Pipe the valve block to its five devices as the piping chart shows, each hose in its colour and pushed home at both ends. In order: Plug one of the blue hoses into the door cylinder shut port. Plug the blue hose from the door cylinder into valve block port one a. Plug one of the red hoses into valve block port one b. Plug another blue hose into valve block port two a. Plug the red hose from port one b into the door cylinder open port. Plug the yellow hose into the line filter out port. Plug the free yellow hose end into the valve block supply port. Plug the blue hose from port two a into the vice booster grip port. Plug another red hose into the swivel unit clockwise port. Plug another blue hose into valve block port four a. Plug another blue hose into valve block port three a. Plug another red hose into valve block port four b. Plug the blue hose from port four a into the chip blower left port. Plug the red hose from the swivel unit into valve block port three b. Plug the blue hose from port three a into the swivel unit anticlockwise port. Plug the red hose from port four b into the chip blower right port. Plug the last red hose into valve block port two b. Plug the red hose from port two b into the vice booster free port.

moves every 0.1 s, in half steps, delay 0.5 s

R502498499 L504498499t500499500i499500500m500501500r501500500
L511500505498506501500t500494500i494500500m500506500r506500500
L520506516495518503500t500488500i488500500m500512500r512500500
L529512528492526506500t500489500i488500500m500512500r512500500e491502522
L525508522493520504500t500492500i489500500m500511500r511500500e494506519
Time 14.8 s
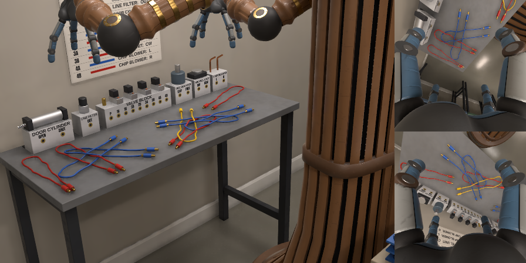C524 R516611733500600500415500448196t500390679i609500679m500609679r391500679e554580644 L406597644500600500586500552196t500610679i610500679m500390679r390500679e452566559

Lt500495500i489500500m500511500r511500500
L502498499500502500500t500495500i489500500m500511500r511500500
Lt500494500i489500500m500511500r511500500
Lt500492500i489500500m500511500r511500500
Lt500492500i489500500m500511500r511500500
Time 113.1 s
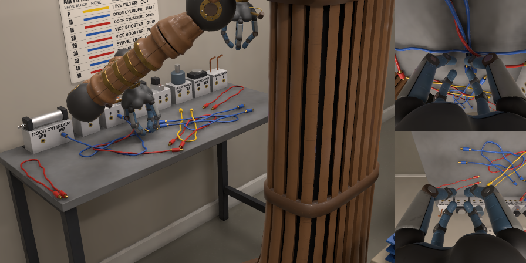C524 R539623757492599508400492503033t500474678i526500679m500526679r474500679e636602739 L444685686523597510411517541034t500527679i526500679m500474679r461504684e420619574

L513504485500498492500t500502501r505499498
L517504484499496496500
L518506482499494498500t500503502
L516504482499492498500
L512504487t500504502e502504492
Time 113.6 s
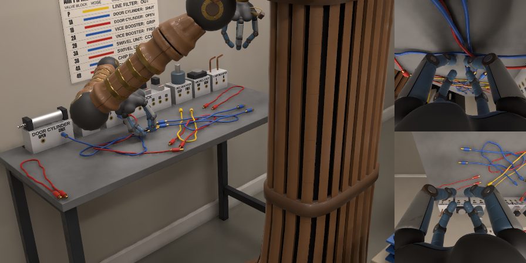C524 R539623757492599508400492504033t500474678i526500679m500526679r474500679e636602739 L444685686539591515416529545032t500525678i526500679m500474679r469501681e423622571

hold
L505506497
hold
Lt500504502
L506504495498500499500
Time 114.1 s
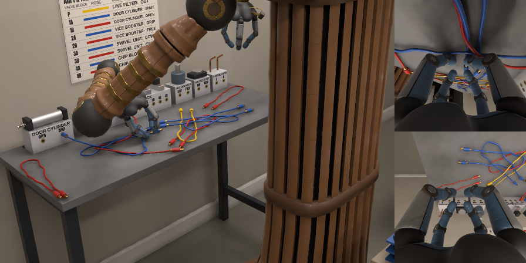C524 R539623758492599507400492504033t500474678i526500679m500526679r474500679e636602739 L448685682541589518415531542032t500525678i526500679m500474679r473500679e425625565

L505498497495500509500t500504503
L506492500490500520500
L505486506484502531500t500504502
L505482510482504538500t500502500
L506484514483504543500t500498499
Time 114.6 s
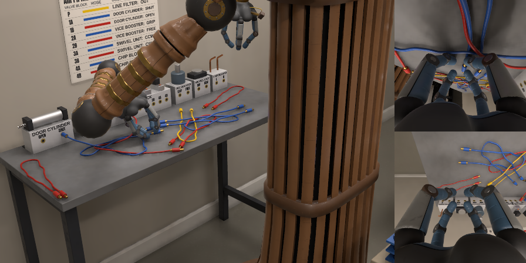C524 R539623757492599507400492504033t500474678i526500679m500526679r474500679e636602739 L448685682541589518414531541032t500525678i526500679m500474679r473500679e425625565

L506488516483504543500t500497498
L503492509489504528500
hold
hold
hold
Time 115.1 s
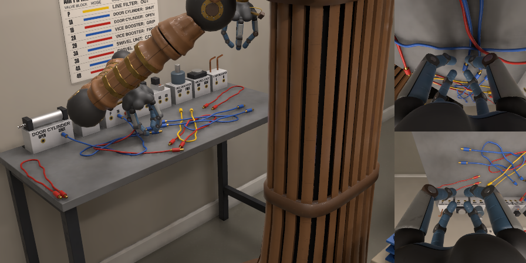C524 R539623757492599508400492504033t500474678i526500679m500526679r474500679e636602739 L448683683521598508410516540036t500530681i526500679m500474679r473500679e420618574

hold
L499498504504494493500
L495496509507488483500
L490496514511484476500
L487498515514482473500
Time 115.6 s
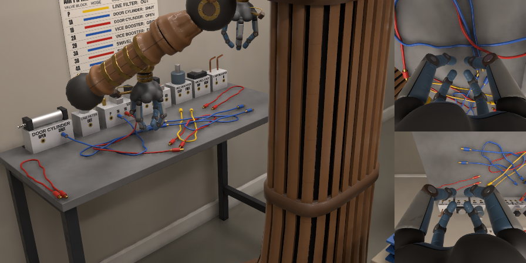C524 R539623758492599507400492504033t500474678i526500679m500526679r474500679e636602739 L448681685500600500409500541033t500526679i526500679m500474679r473500679e417612585

L487498515515480471500
L489496516516480474500
L491504510512486481500
L493512504507492490500
L496516501
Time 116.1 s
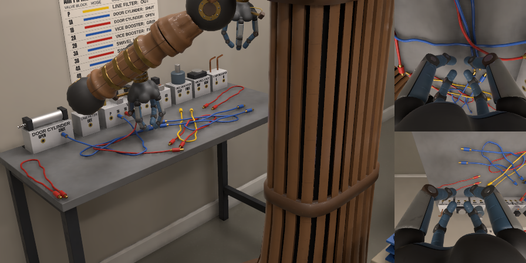C524 R539623758492599507400492504033t500474678i526500679m500526679r474500679e636602739 L447681687511599505406508534033t500526679i526500679m500474679r473500679e419615581

L497518497
L500514494e500500500
L505510491499500502500
L510506486498500506500
L513504483496500505500
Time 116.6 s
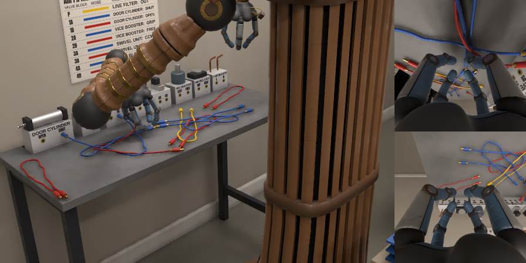C524 R539623757492599508400492504033t500474678i526500679m500526679r474500679e636602739 L445682692529594519406524522033t500526679i526500679m500474679r473500679e423623574

L515502479496500505500
L515502479496500505500
L516502480496500505500t500501501
L513502483496500505500
L508502488
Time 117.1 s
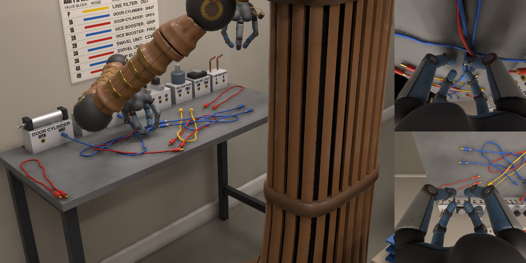C524 R539623758492599507400492504033t500474678i526500679m500526679r474500679e636602739 L446685690527594519405523522033t500526678i526500679m500474679r473500679e424624573

L504502495
hold
hold
hold
L502502499494500505500t500502501
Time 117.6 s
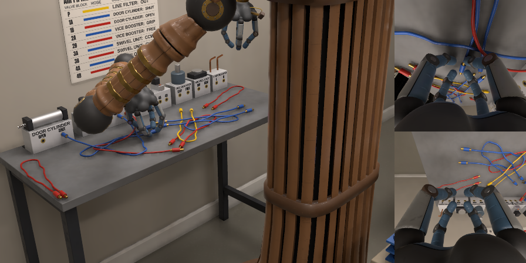C524 R539623757492599507400492504033t500474678i526500679m500526679r474500679e636602739 L449685686522596516404518521033t500526679i526500679m500474679r473500679e424624571

L502504499491500510500
L504504499490500514500
L504502499490500514500
L502502499489500516500
L502504499489500516500t500503502
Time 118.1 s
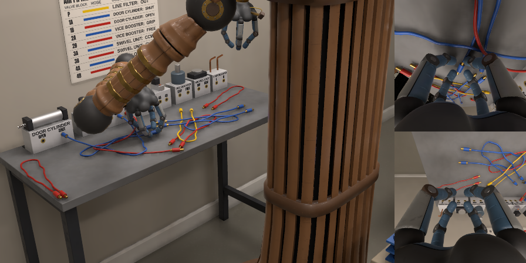C524 R539623758492599507400492504033t500474678i526500679m500526679r474500679e636602739 L449686685522596515404518521032t500525679i526500679m500474679r473500679e424624571

L504504499491500516500
L502502499491500516500
L502502499490502514500t500503501
L502502501493504510500
L498502499496508507500
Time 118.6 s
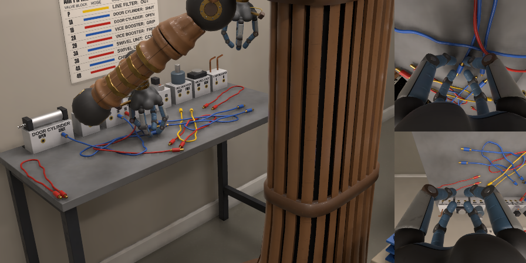C524 R539623758492599508400492504033t500474678i526500679m500526679r474500679e636602739 L450686685508600505402507520032t500525679i526500679m500474679r473500679e422620580

L496502499499512502500
L496502499500514500500
L497502497501514498500
L496502499501514498500
L496502499500514500500t500501500
